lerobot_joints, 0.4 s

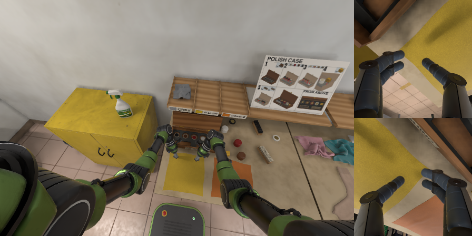R joints -8 17 57 32 -98 51, 493 -104 851, 1 0 -100, 70 -71 0, 31, tips 0 -25 145, 12 23 146, -12 24 146. L joints -9 17 57 31 -98 51, 492 100 851, 1 0 -100, -71 -70 -1, 32, tips 0 25 146, 12 -24 147, -12 -24 147. Torso joints 814. Base. Camera 109 11 1811, 59 9 -80, 14 -99 0
{"right_j1.pos": -8.2, "right_j2.pos": 16.8, "right_j3.pos": 57.0, "right_j4.pos": 31.5, "right_j5.pos": -98.1, "right_j6.pos": 51.0, "right_grip.pos": 25, "right_thumb_x.pos": 0.0, "right_thumb_y.pos": -24.6, "right_thumb_z.pos": 145.4, "right_index_x.pos": 11.5, "right_index_y.pos": 23.3, "right_index_z.pos": 146.5, "right_middle_x.pos": -11.5, "right_middle_y.pos": 23.7, "right_middle_z.pos": 146.3, "left_j1.pos": -8.8, "left_j2.pos": 16.5, "left_j3.pos": 57.4, "left_j4.pos": 31.5, "left_j5.pos": -98.1, "left_j6.pos": 51.0, "left_grip.pos": 26, "left_thumb_x.pos": 0.0, "left_thumb_y.pos": 25.4, "left_thumb_z.pos": 145.7, "left_index_x.pos": 11.5, "left_index_y.pos": -23.7, "left_index_z.pos": 146.7, "left_middle_x.pos": -11.5, "left_middle_y.pos": -24.2, "left_middle_z.pos": 146.7, "t1.pos": 814.3, "forward.pos": 0.0, "left.pos": 0.0, "turn_left.pos": 0.0}

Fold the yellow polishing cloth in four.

{"right_j1.pos": -8.2, "right_j2.pos": 17.3, "right_j3.pos": 55.5, "right_j4.pos": 31.5, "right_j5.pos": -97.7, "right_j6.pos": 50.8, "right_grip.pos": 25, "right_thumb_x.pos": 0.0, "right_thumb_y.pos": -24.6, "right_thumb_z.pos": 145.4, "right_index_x.pos": 11.5, "right_index_y.pos": 23.5, "right_index_z.pos": 146.3, "right_middle_x.pos": -11.5, "right_middle_y.pos": 24.1, "right_middle_z.pos": 146.4, "left_j1.pos": -8.8, "left_j2.pos": 17.6, "left_j3.pos": 54.6, "left_j4.pos": 31.4, "left_j5.pos": -97.4, "left_j6.pos": 50.4, "left_grip.pos": 26, "left_thumb_x.pos": 0.0, "left_thumb_y.pos": 25.7, "left_thumb_z.pos": 145.5, "left_index_x.pos": 11.5, "left_index_y.pos": -23.6, "left_index_z.pos": 146.7, "left_middle_x.pos": -11.5, "left_middle_y.pos": -25.0, "left_middle_z.pos": 147.2, "t1.pos": 814.3, "forward.pos": 0.0, "left.pos": 0.1, "turn_left.pos": 0.0}
